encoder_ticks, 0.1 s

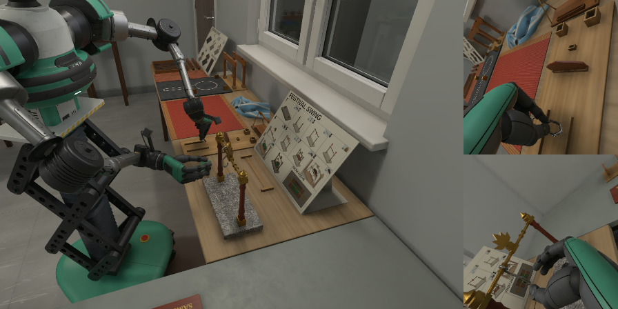R joints 54 16 -114 91 -32 -99 -151, 458 8 155, 87 48 -9, 48 -88 -5, 21, tips 15 28 124, 24 64 125, 7 65 125, -10 40 66, -22 39 60. L joints 74 52 -115 102 50 -88 135, 365 326 55, -22 3 -98, -28 -96 3, 0, tips 15 -39 125, 16 -55 126, 7 -44 68, -10 -41 61, -22 -41 55. Torso joints 336. Base. Camera 643 -688 697, -12 81 -58, 99 15 1
2657,2230,746,3081,1679,926,329,21,15,28,124,24,64,125,7,65,125,-10,40,66,-22,39,60,2892,2642,737,3205,2614,1047,3581,0,15,-39,125,16,-55,126,7,-44,68,-10,-41,61,-22,-41,55,336,0,0,2048

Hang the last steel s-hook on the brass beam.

2643,2223,807,3137,1772,945,306,19,15,31,123,23,62,125,7,63,124,-10,41,65,-21,39,59,2892,2623,793,3191,2681,1053,3602,0,15,-44,123,17,-49,124,6,-44,68,-10,-41,61,-21,-40,55,336,0,0,2048
